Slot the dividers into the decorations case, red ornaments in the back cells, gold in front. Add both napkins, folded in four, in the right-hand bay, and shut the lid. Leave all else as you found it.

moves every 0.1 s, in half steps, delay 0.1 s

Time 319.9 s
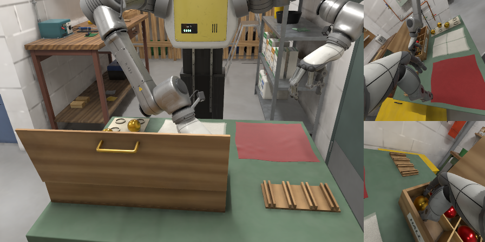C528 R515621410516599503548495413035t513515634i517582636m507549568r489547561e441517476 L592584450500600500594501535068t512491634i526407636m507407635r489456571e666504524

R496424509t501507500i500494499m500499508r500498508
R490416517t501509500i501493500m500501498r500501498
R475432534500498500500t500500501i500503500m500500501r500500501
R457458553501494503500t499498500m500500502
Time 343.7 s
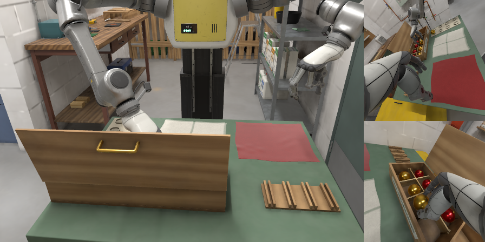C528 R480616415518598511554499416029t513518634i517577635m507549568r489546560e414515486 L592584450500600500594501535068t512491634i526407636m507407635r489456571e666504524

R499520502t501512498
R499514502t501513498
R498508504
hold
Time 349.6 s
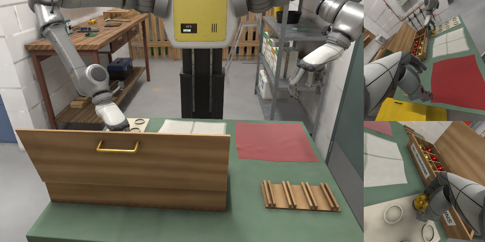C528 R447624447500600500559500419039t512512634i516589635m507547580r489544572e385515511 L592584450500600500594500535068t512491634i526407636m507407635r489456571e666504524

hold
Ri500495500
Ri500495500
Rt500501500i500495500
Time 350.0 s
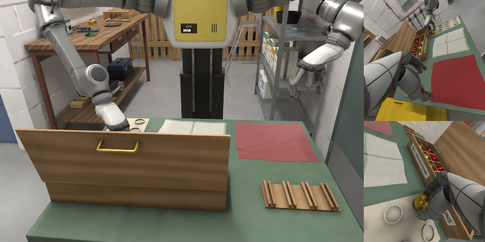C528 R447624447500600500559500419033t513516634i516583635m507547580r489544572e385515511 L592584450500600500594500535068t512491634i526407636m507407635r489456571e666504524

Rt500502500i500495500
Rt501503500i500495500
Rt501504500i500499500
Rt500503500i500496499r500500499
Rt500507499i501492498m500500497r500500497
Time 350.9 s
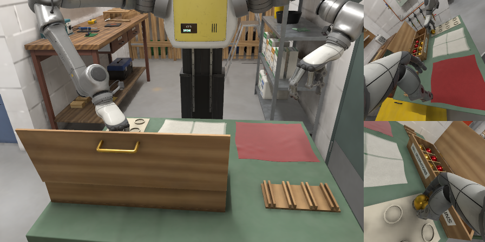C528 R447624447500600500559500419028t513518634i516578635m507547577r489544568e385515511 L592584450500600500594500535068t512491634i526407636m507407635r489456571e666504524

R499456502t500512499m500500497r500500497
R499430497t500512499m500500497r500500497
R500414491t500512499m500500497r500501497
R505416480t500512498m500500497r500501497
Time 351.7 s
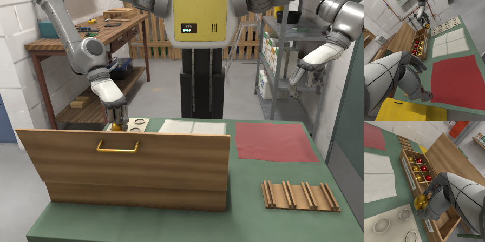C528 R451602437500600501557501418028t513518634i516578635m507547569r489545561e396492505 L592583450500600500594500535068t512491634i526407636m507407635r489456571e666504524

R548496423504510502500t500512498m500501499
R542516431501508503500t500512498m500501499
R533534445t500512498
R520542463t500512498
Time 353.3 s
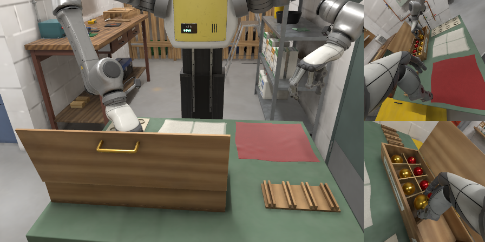C528 R463614417499600504550504414029t513518634i516578635m507549567r489547560e411504490 L592584450500600500594501535068t512491634i526407636m507407635r489456571e666504524

R499524502499498502500t500512498
R498522504t500512499
R498516504t500512499
R498512504t499512498
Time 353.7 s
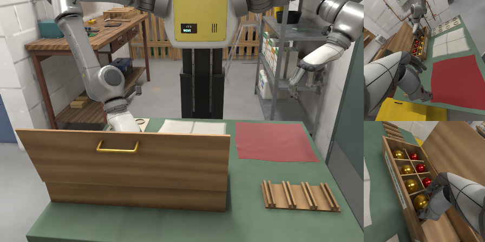C528 R463618417498600504551504414029t513518634i516578635m507549567r489547560e411508489 L592584450500600500594501535068t512491634i526407636m507407635r489456571e666504524

R499506502t499512498
Rt499512498
Rt499512498
Rt499512498
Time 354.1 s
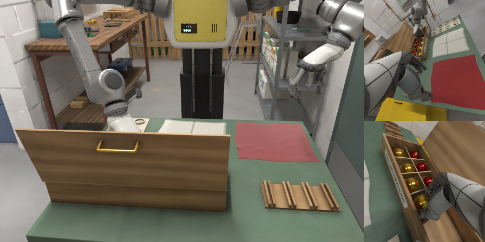C528 R463620417498600503551504414029t513518634i516578635m507549567r489547560e411510489 L592584450500600500594501535068t512491634i526407636m507407635r489456571e666504524

Rt499509499i501491499
Rt500503500i501497500
Rt500499500i500501500
hold
Rt500499500i500501500
Rt500499500
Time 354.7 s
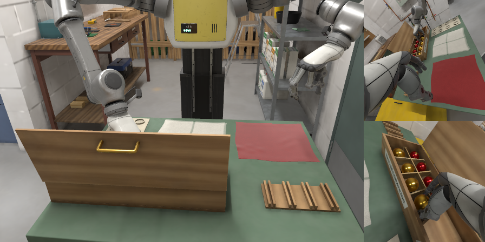C528 R463620417498600503551504414031t513517634i516580636m507549567r489547560e411510489 L592584450500600500594501535068t512491634i526407636m507407635r489456571e666504524

Rt500497500i500502500
hold
Rt500496500
hold
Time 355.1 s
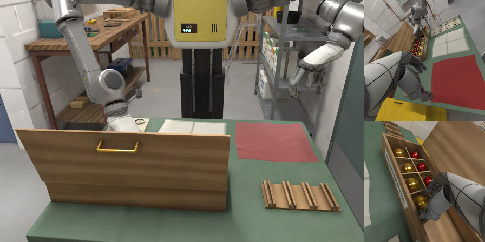C528 R463620417498600503551504414032t513517634i516582636m507549567r489547560e411510489 L592584450500600500594501535068t512491634i526407636m507407635r489456571e666504524

Rt499495500
hold
hold
Rt499495499
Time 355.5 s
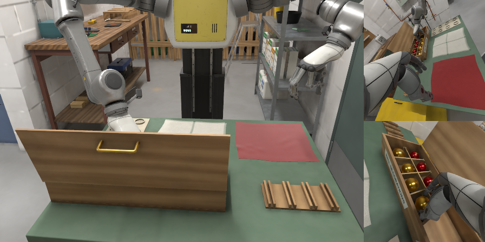C528 R463620417498600503551504414034t513516634i516582636m507549567r489547560e411510489 L592584450500600500594501535068t512491634i526407636m507407635r489456571e666504524

hold
R496494505t500501500m500498513r500497511
R496478505t500503500i500497499
R497458505t501508500i501493499m500499508r500498507
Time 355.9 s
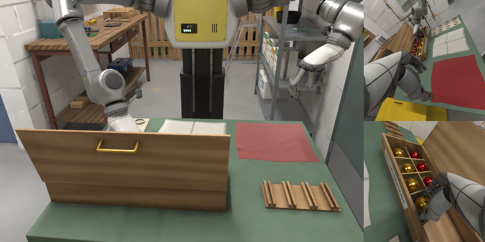C528 R463620417498600504551504414031t513517634i516582636m507547574r489544566e411508489 L592584450500600500594501535068t512491634i526407636m507407635r489456571e666504524

R497440505t500502500i500501500m500501503r500500503
R500430509
R500428518
R502432528
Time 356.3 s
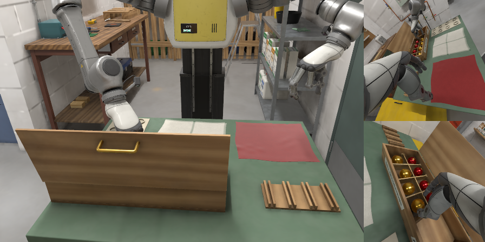C528 R462607418498600503551504414028t514520634i516581635m507547580r489544571e411495492 L592584450500600500594501535068t512491634i526407636m507407635r489456571e666504524

R503448530
R501466525
R500484513
R498494504
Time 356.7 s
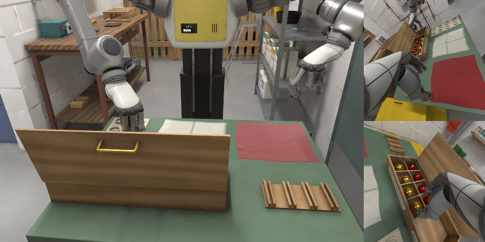C528 R463598423498600503551504414029t514520634i516582635m507547580r489544572e410488495 L592584450499600500594501535068t512491634i526407636m507407635r489456571e666504524

hold
hold
R498498504 B498500500
B489500500
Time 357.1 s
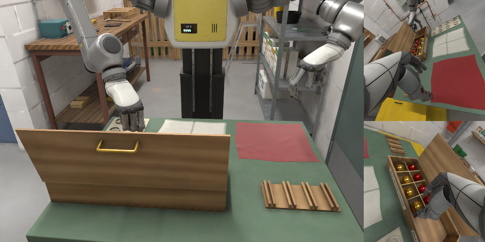C528 R463598423498600503551504414029t514520634i516582635m507547580r489544572e411487495 L592584450500600500594501535068t512491634i526407636m507407635r489456571e666504524

B475500500
B463499500
B460499500
B467500500
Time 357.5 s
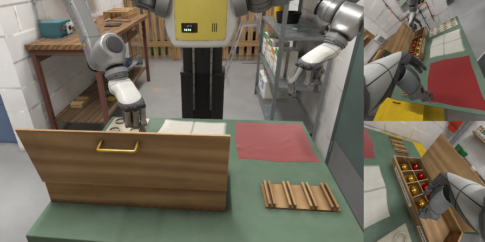C528 R464598434498600504551504414029t514520634i516582635m507547580r489544572e412487509 L593584461500600500594500535068t512491634i526407636m507407635r489456571e667504538

B482500500
hold
hold
hold
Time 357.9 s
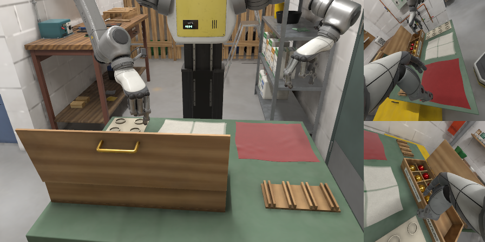C528 R465597442498600503551504414029t514520634i516582635m507547580r489544572e413488512 L594583469499600499594501535068t512491634i526407636m507407635r489456571e668505541

hold
hold
hold
hold
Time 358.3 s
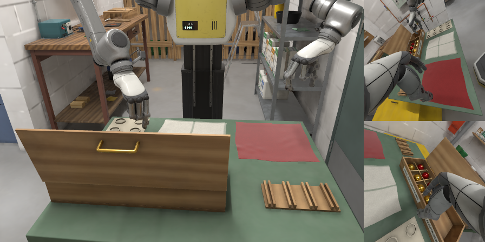C528 R465597442498600503551504414029t514520634i516582635m507547580r489544572e413487513 L594583468500600499594501535068t512491634i526407636m507407635r489456571e668504542

hold
hold
hold
Rt500499500i500501500
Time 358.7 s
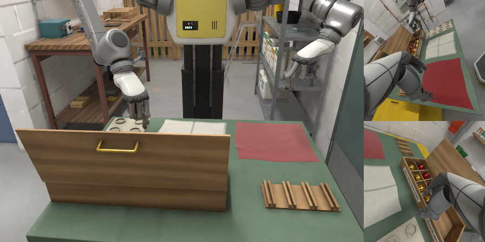C528 R465598441498600504551504414029t514520634i516582635m507547580r489544572e413487512 L594584467500600500594500535068t512491634i526407636m507407635r489456571e668504541

Rt499493501i501508501m499501507r500499504
Rt497485502i504517502m498510532r499498522
Rt496477501i507525500m498539551r498523551
Rt497481499i506522498m500555545r497560555
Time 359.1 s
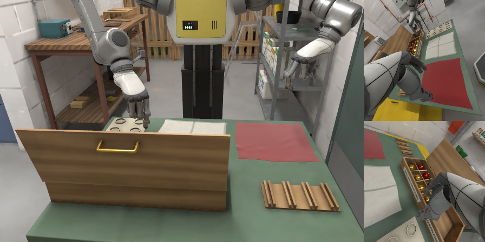C528 R465598441498600503551504414047t512509636i519595637m506550601r489541585e413487512 L594584468500600500594501535068t512491634i526407636m507407635r489456571e668504541

Rt498487498i505513498m501548523r500563536
Rt499492498r501543510
Rm501515500r502517498
Rr501510498
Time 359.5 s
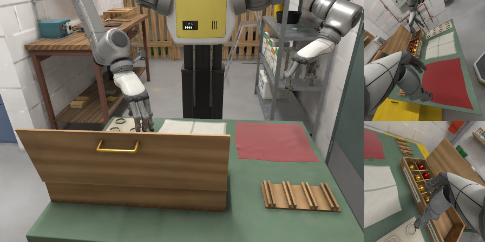C528 R465598441498600503551504414099t509493634i524612635m506603636r488603633e413487512 L594584468500600500594501535068t512491634i526407636m507407635r489456571e668504541

hold
Rt500499500 Lt500503500i500497501m500499500r500501501
Rm500501500 Lt499508500i500490501m500494500r500502514
Lt498514500i499488501m500487501r499492540
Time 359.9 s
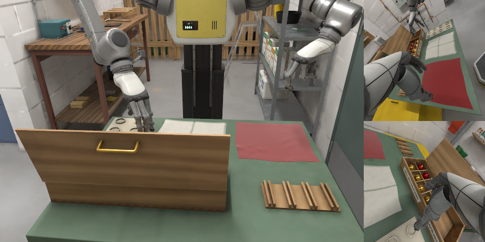C528 R465598441498600503551504414104t509490633i525612635m507612635r489613631e413487512 L594584468500600500594501535071t511493634i526405636m507406635r489457572e668504541

Lt498516499i499485499m499483500r497452557
Lm499487499r498433545
Lr501441519
Lm500497500
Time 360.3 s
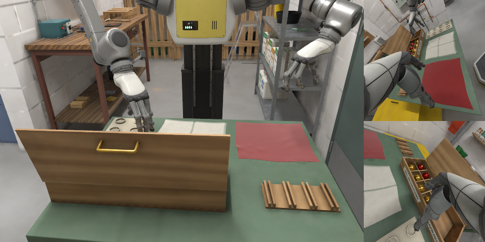C528 R465598441498600503551504414104t509490633i525612635m507613635r489613631e413487512 L594584468500600500594501535104t509509633i525390635m506389635r487406633e668504541

Lr501489498
Rt500502501i500498501m500498500r500498500 L496500503500498500500t500498501i500499500m500503501r500499499
R503502512500506500500t500505501m500499500 L483506503500492500500t500496501m500502500
R507504521499512497500t500512503i500495502m500497501r500495500 L466512501500484500500t500488503i500504501m500503500r500504500
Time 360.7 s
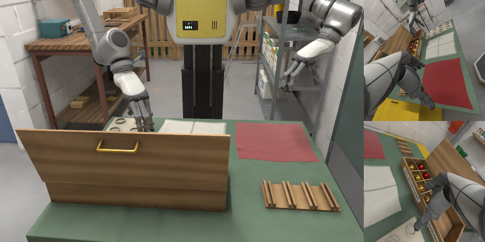C528 R465598441498600503551504414104t509491633i525611635m507612635r489612631e413487513 L594584468500600500593500536104t509509633i525389635m506389636r489389631e668505541

R511508532499520497500t500501500i500500499m500498500r500497500 L446520501502476501500t500498500i500502500r500502500
R513510537500524496500t500500499i500499500m500496500r500496500 L433526501501470503500t500500499i500504500m500504500r500504500
R516512541500526496500t500497498i500498499r500496500 L426530502501468503500t500502498i500503499m500504499
R518512542498526495500t500502500i500496500m500496500r500495500e479532503 L426530502501466503500t500498499i500504500m500504500r500504500
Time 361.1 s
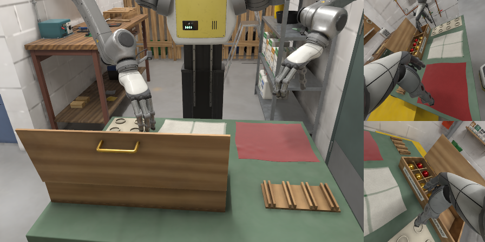C528 R468600448501600503537503407097t510495634i525608636m507608636r489607631e410489514 L583589467499600501585500552095t510504634i525393636m506392636r489393631e666511534

R518512542497526496500t501505500m500496500r500496500e473540505 L426530502500466504500t501496500i500504500m500505500r500504500
R516514541499526497500t501505500i500496500m500496500r500496500e474546503 L424530501500466504500t500490501i500505501r500506500
R518514542500524496500i500496500m500496500r500496500e479548501 L426530502501466503500t501476501i499513501m500508500r500504500
R518512542500524496500t501504500i500496500m500495500r500495500e482548500 L427530500501466503500t500498500i500501500m500502500
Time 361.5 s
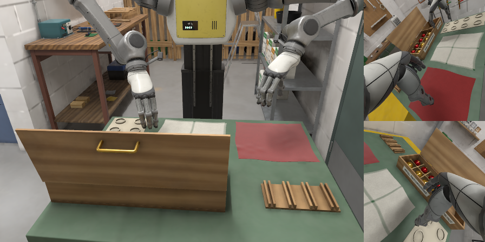C528 R472603456504600502519501402087t510500634i525602636m507604636r489602631e404498515 L567595467496600503570501571083t511497634i525399636m506397635r489399631e662527525

R518514542499526497500t501505500i500496500m500495500r500495500 L427530500500466504500t500501499i500501499m500504500r500503500
R518514542499526497500t501505500i500496500m500495500r500495501 L427530500498466504500t499502499i501498499m500502500r500505500
R518514542500526496500t501505500i500496500m500495500r500496501 L426532502501466503500t501482498i500509500m500507499r500505500
R516514541500524496500t501505500i500496500m500495500r500495500 L426532502502466501500t500500499i500501500m500502500r500502500
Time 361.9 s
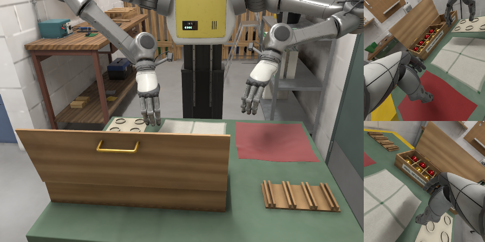C528 R476606464507600500500500400076t511505634i525597636m506598636r489596631e403506514 L552602467493600502551501586073t512492634i525403635m506402635r489403631e651546514

R515518538499522497500t501505500i500496500m500495500 L427530500502466501500t500502500i500502500m500504500r500504500
R515526538499520497500t501505500i500496500m500495500r500496500e518534482 L428532501501466503500t499506501i500502500m500505501r500505500e417574456
R513536533499514497500i500496500m500496500e518538482 L432538503499470502500t500492500m500502500
R509548527501510498500i500496500m500497500 L438546504500476500500t502480498i500508500m500503500r500503500
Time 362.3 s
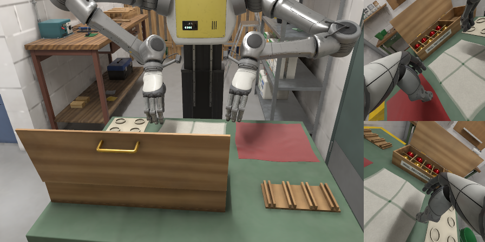C528 R479610472510600498484500401065t512511634i525592636m506592636r489591631e406513511 L537609467490600503528500596065t512489634i525407636m506408635r489408631e635562506

R505558522t500508500i500496500m500498500 L449562504500486500500t500499500i500501500m500502500
R502562519500502500500t500501500i500499500 L458570504500492500500t499503500i500501500m500501500r500501500
R502552514i500499500e510546494 L471562506t498511501m500502500
R502536510 L480544506t499505500
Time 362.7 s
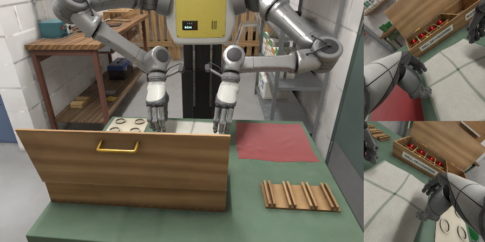C528 R480623476510599498481500402058t513515634i525589636m506589636r489590632e407524509 L527622467490600502518499598057t513483634i525411636m506410635r489410631e624574505

R502516505 L492522503
hold
R499498502 L501498503
hold
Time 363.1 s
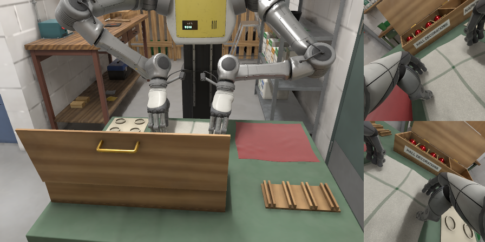C528 R481626476510599498481500402059t512513634i525589636m506589636r489590632e408526509 L525626468490600502518500598060t512487634i525411636m506411635r489410631e623576506

hold
hold
R501502503 L499502502
R501508503497500501500 L501506503497500501500
R501510503 L501508503
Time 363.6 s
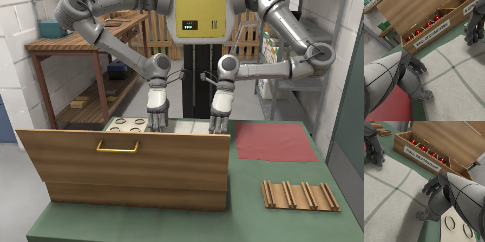C528 R480627476510599498481500402059t512513634i525589636m506589636r489590632e408527509 L525627468490600502518500598060t512487634i525411636m506411635r489410631e623576507

R501506503496500500500 L502508501497500501500
R501502503496500500500
R499502502 L501502503498500499500
hold
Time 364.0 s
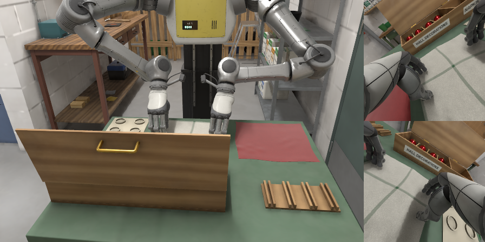C528 R481628476510599495481497402059t512513634i525589636m506589636r489590632e408529509 L525628468490599500518502598060t512487634i525411636m506411635r489410631e623577507

R501502503 L501502503
R501502503
R502504501 L499502502
R500504500 L499502502
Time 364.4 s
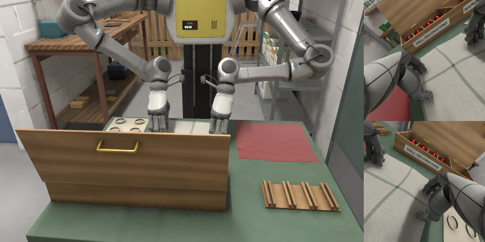C528 R481629476510599495481497402059t512513634i525589636m506589636r489590632e408530509 L525629468490600500518502598060t512487634i525411636m506411635r489410631e623578508

L499504502
R501502503
R501502503 L499502502
L499502502
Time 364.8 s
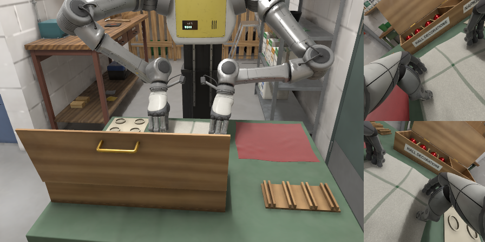C528 R481630476510599495481497402059t512513634i525589636m506589636r489590632e408531509 L525630468490600500518502598060t512487634i525411636m506411635r489410631e623578508

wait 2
R499502502 L501502503
L501504503
R501504503t500499501
hold
Lm501500500
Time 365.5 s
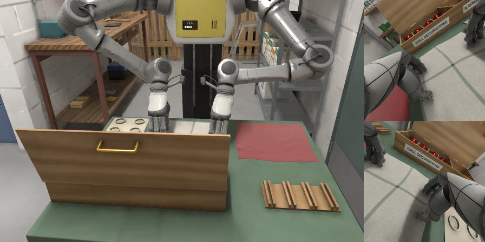C528 R481630476510599495481497402059t512513634i525589636m506589636r489590632e408531509 L525630468490600500518502598060t512487634i525411636m506411635r489410631e623578508

hold
R499502502t500498500 L499506502
hold
L499504502
R501504503t500498500
Lt500499500m499500500
Rt500498500 L501504503
hold
Lm500500501
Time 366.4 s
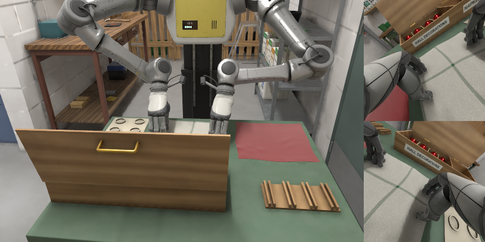C528 R481630476510599496481498402059t512513634i525589636m506589636r489590632e408531509 L525630468490600500519502598060t512487634i525411636m506412635r489410631e623578508

Rt500497500
Rt500499500r500497500 Lt500497500i500503499m500502500r500503500
R499502502t501512499i500494499m500496499r500494500 Lt500492500r500506500
Rt502524496i499487498m500492498 Lt501479498i499510499m500506499
Rt503533493i499482497m500489498r500495500 Lt503468493i499515498m500509498r500504500
R502502501t502530491i499482497m500488498r500494500 Lt503463490i499520497m500512498r500504500
R502502501t497485503i501506502m500501502r500499500 Lt501479494m500511499r500507500
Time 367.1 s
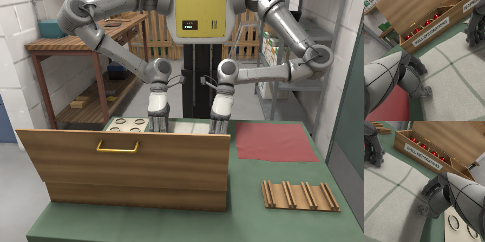C528 R481630476510599496481497402022t517539630i524573633m506580634r489583632e408531509 L525630467490600500519502598026t517464631i524424634m506418634r489416631e623578508

Rt495474506i501513503m500506503r500502500 L500502504t496521505i501492502m500499502r500502500
R501498503m500510503r499504500 L501498503t494532508i501484503m500491503r500496500
Rt498487501m500509502 Lt495528506m500488503
R499502502t498490501m500507501r500501500 Lt498513501m500489502
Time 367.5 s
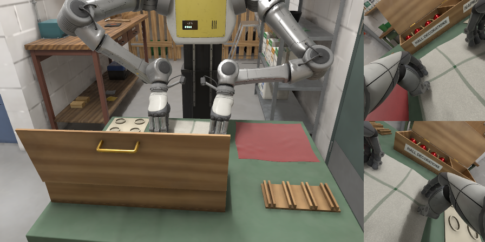C528 R481630476510599495481497402043t514523634i525583636m506582635r489584632e408531509 L525630468490600499518502598037t515474633i525420635m506420635r489418631e623578508

Rt499492501 Lt499509500m500491501r500499500
Rt499493501m500505501 Lt499507500
Rt499493500 Lt499506501m500494501
Rt500497500i500498500m500501500r500499500 Lt500502501i500501500m500497501r500501500
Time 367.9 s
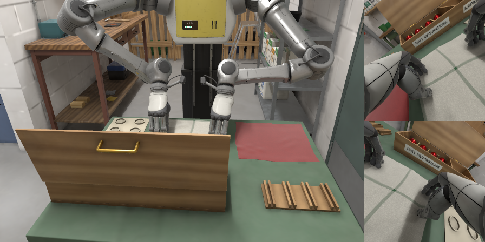C528 R481630476510599495481497402050t513519634i525583636m506586636r489585632e408531509 L525630468490600500518502598049t513481633i525417635m506416635r489415631e623578508

R500496504t500501500m500499500r500497500 L500496500t500499500m500499500r500504500
R500490504t501507499i500496499m500498499r500494500 L499488502t500492500i500505500m500502500r500506500
R504486506500500504500t500506499i500498499r500496500 L501484507497500496500t500494500i500503500m500502500r500503500
R507488512499500511500t500501500i500501500r500501500 L502486514495500491500t500499500i500499500r500499500
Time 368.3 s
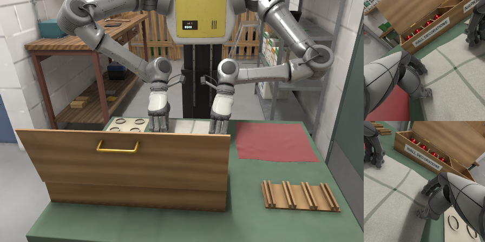C528 R481629476509599496481497402045t514521634i525580635m506585635r489581632e408530509 L525628467490600500519502598044t514478634i525420635m506416635r489420631e623578508

R507494517500500509500t499493500i500507500m500503500r500507500 L502494519497500492500t498509500i500492500m500496500r500492500
R507498519t498490500i500508500m500505500r500509500 L502500519t498511500i500491500m500495500r500491500
R505504513 L501506512m500495500
R503510508e509506495 L499510506
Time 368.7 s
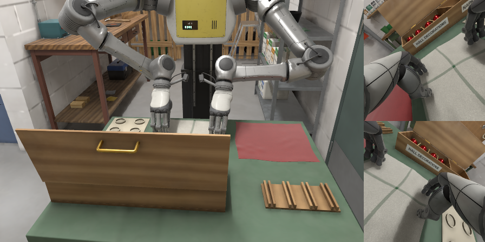C528 R482628479505600496481497402056t513515634i525587635m506588635r489587632e410530508 L526628471494600498519503598056t513484634i525413635m506413635r489412631e622579508

R501510503 L501510503
R500506500 L501506503
hold
L499500502
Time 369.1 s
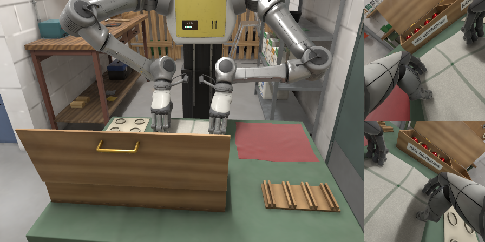C528 R482630479505600496481497402060t512513634i525588635m506589635r489589632e411531507 L526630471495600498519503598059t512487634i525411635m506411635r489411631e622579508

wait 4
R499502502
L499504502
R499504502t500501501 Lt500501500
R500504500499500502500 L501506503
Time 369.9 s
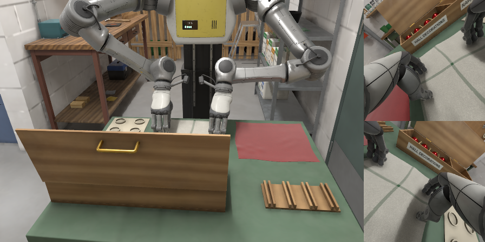C528 R482630479505600496481497402060t512513633i525588635m506589635r489589632e411531507 L525630471495600498519503598059t512487634i525411635m506411635r489411631e621579508

L500506500
hold
hold
L501506503
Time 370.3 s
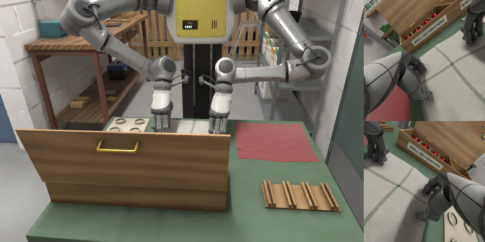C528 R482630479504600496481497402060t512513634i525588635m506589635r489589632e411531507 L525630471495600499519502598060t512488634i525411635m506411635r489411631e621579508

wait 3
R499504502t500501500i500499500m500499500r500499500 Lt500499501i500501500m500501500r500501500
Rm500500501r500497500 Lt500496500i500502500r500504500
Rt501512499i500494500m500497500r500494500 L501508503t501484498i500508499m500504499r500506500
Rt500502500i500499500m500498500r500499500 Lt502473496i499514499m500507499
R499504502t500507499i500496500m500497499r500499500 L500506500t502471495i499515498m500508499r500504500
